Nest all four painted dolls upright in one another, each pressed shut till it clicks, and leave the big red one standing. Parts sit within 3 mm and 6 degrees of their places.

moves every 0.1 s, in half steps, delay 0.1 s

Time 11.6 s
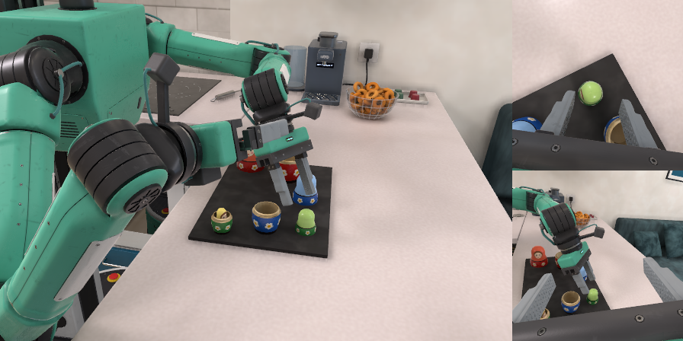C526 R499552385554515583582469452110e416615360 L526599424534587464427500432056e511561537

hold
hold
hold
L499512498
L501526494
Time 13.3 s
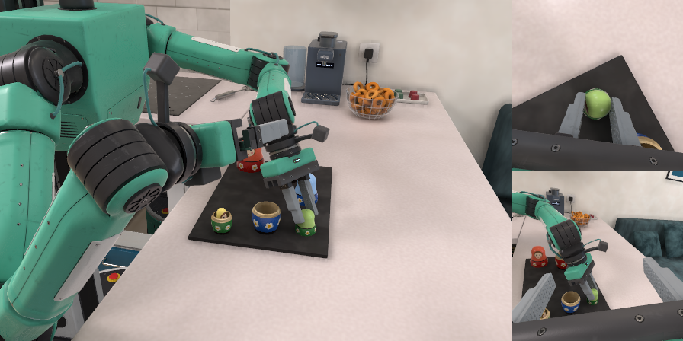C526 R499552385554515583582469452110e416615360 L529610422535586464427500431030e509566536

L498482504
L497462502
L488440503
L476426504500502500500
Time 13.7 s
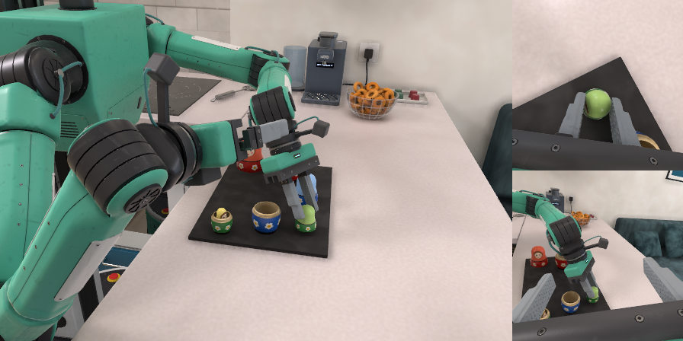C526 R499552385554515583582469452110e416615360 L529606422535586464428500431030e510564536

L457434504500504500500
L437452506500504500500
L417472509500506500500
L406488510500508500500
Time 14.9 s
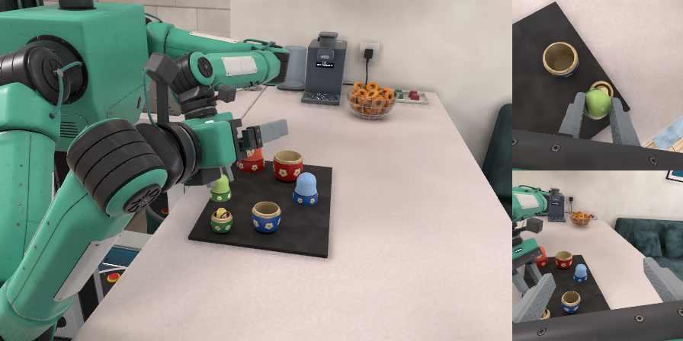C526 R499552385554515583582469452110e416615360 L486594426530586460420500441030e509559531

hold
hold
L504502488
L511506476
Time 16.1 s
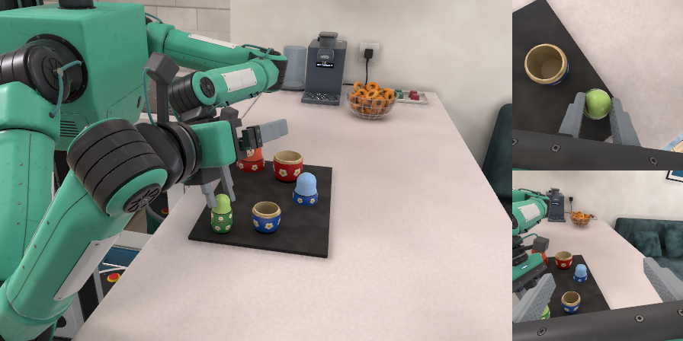C526 R499552385554515583582469452110e416615361 L488602420530586460419500441030e508562528

L499510503
hold
hold
L501496502
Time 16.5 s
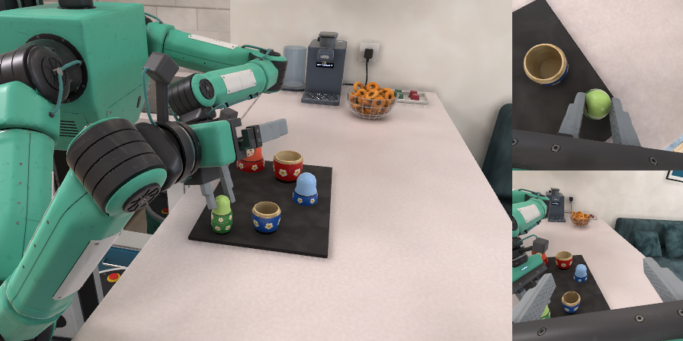C526 R499552385554515583582469452110e416615361 L488602420530586459419500441030e508563528

L501478502
L507450503
L511430505
L527430508
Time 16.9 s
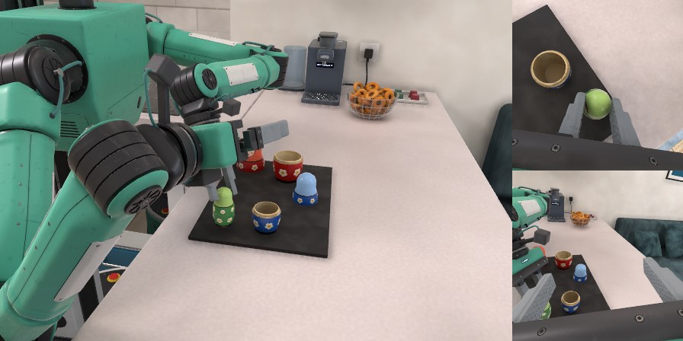C526 R500552384554515583582469452110e416615361 L489595420530587460419500441030e508560528

L540442510
L539464508
L533484507
L518494505
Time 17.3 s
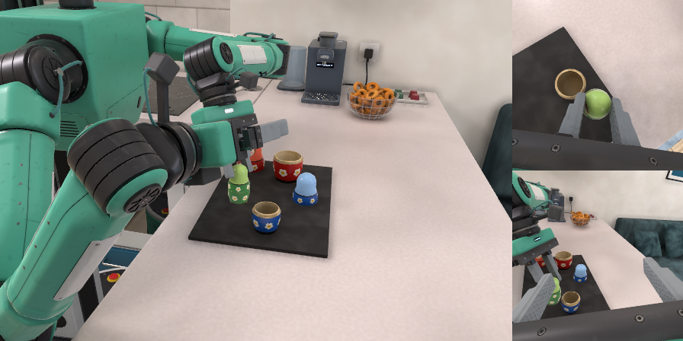C526 R499552385554515583582469452110e416615361 L497586422530587460419500441030e510554531

hold
hold
hold
hold
L517500503
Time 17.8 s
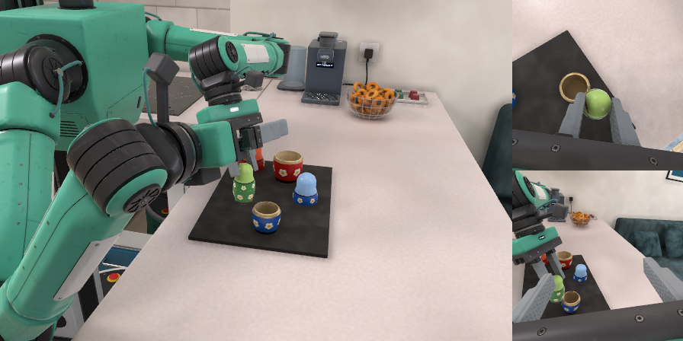C526 R499552385554515583582469452110e416615361 L498585422530587460419500441030e510553532

L535502506
L548506507
L549510506
L532516505
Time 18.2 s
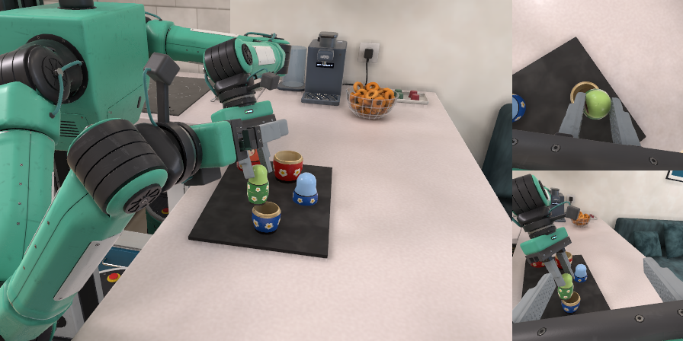C526 R499552385554515583582469452110e416615361 L506587423530587460419500441030e511554534

L509522503
L499532503
L497538502
L499540503
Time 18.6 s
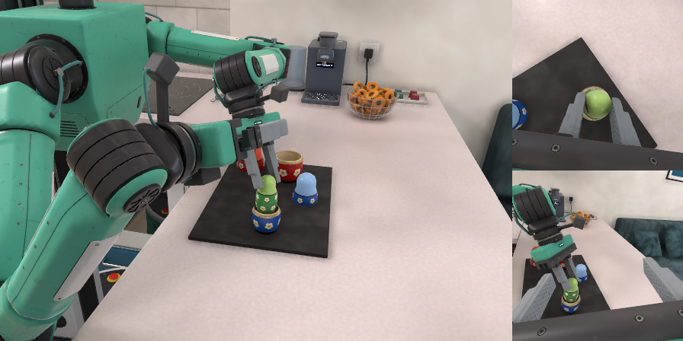C526 R499552385554515583582469452110e416615361 L509593423530587460419500441030e511557536

L499538503
L499528503
L497518502500502500518
L497508502
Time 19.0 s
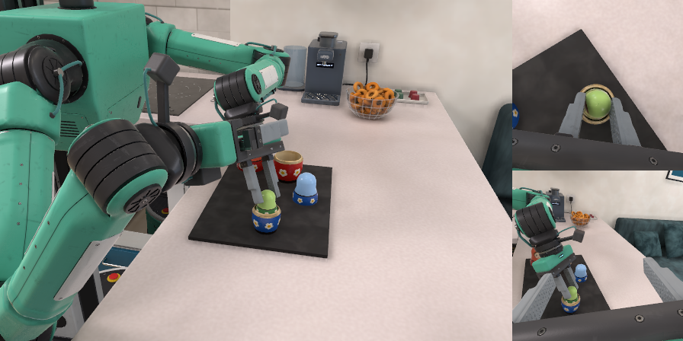C526 R499552385554515583582469452110e416615361 L509600423530587460419500441030e510562537

hold
hold
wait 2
L498480501
L501464504
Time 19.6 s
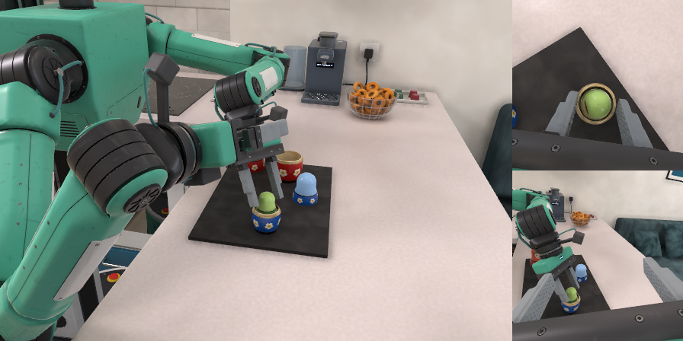C526 R499552385554515583582469452110e416615361 L509601423529587460419500442048e510562537

L506458516500498500500
L515462531500494500519
L532474551500490500500
L545490571500488500500
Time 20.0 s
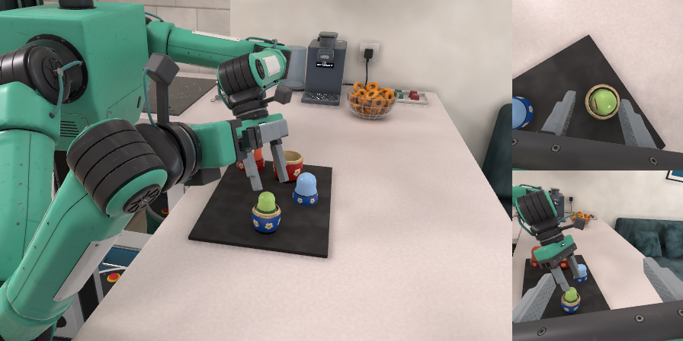C526 R499552385554515583582469452110e416615361 L512593427531587460421500439064e511558539

L553498583500486500500
L556500588501486502500
L554500584501486502500
L546500577500488500500
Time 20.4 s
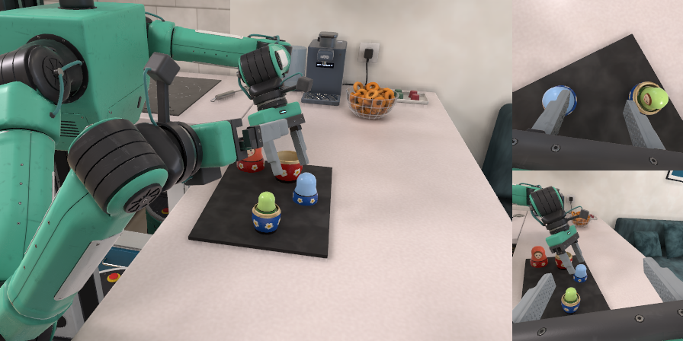C526 R499552385554515583582469452110e416615361 L524592445534587464427500432067e513558555

L532508556502490499500
L519516533
L507512514
hold
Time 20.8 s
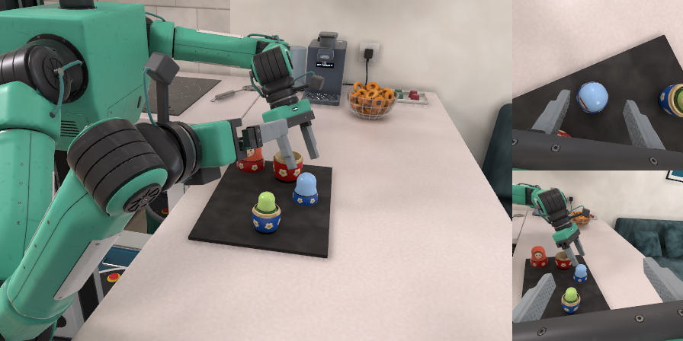C526 R499552385554515583582469452110e416615361 L530595455536587466431500427067e512560565

hold
hold
L503514498
L507532496
L508546494
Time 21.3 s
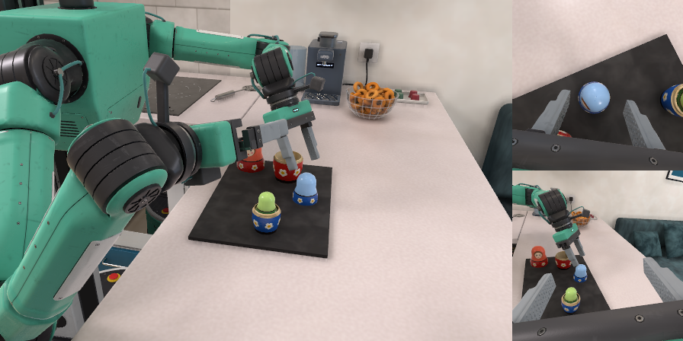C526 R499552385554515583582469452110e416615361 L531596455536587466431501427067e512560566

L508546494
L505538497
L502524499
L498510501
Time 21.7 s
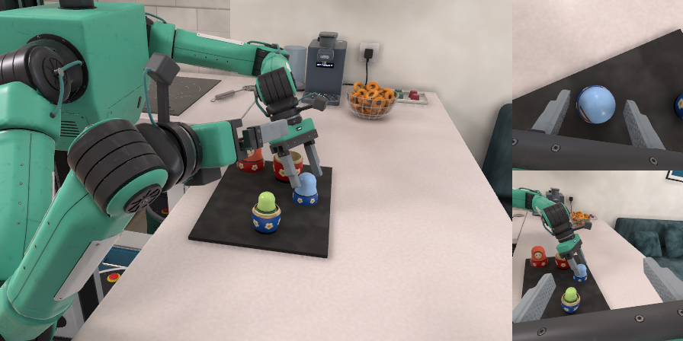C526 R499552385554515583582469452110e416615361 L533606453536587467431501428067e511566565

hold
hold
L499498503500498500465
hold
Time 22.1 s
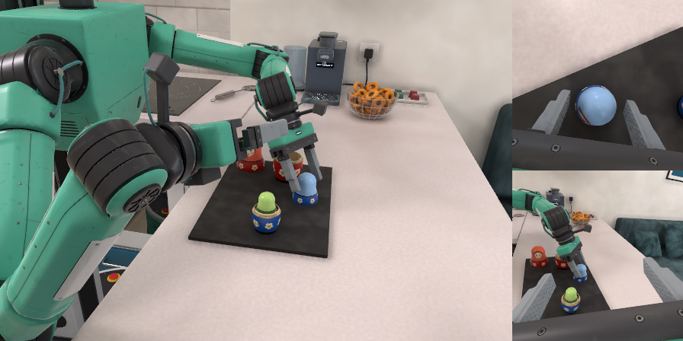C526 R499552385554515583582469452110e416615361 L533607453536587466431501428067e511567565

hold
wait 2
L497498502
hold
hold
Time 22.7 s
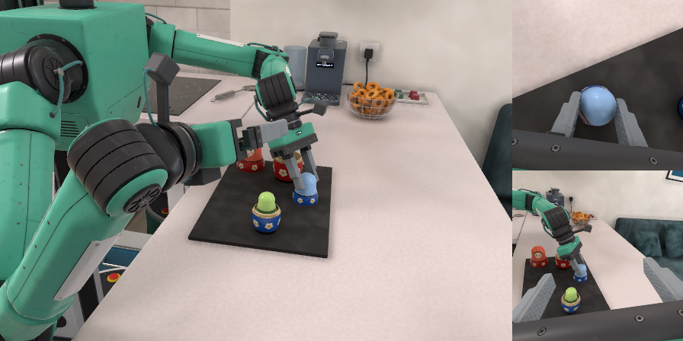C526 R499552385554515583582469452110e416615361 L533607453536587467432501427041e511567565

hold
L498482501e503484498
L497464499
L488444493500502500500
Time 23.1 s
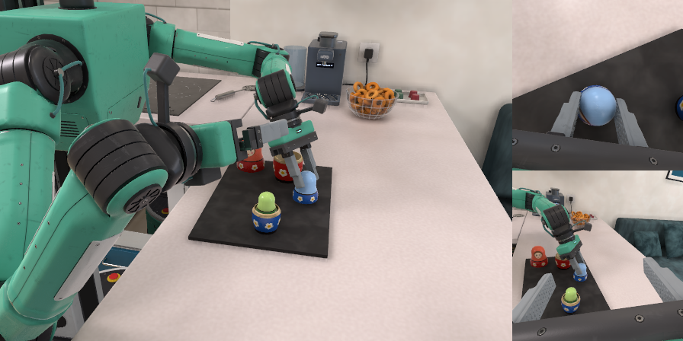C526 R499552385554515583582469452110e416615361 L533605453536587467432501427041e511565565

L477430484500504500500
L463426469500504500500
L447434456500506500500
L437450448500506500500
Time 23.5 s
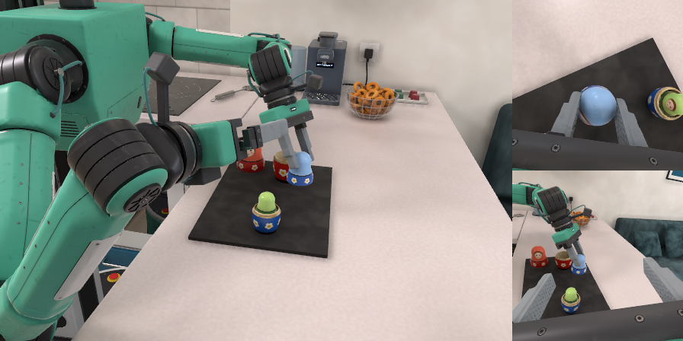C526 R499552385554515583582469452110e416615361 L527591448535587466430501429041e513558560

L432464444500508500500
L432478444498508501500
L437486448498506501500
L450492461500504500500
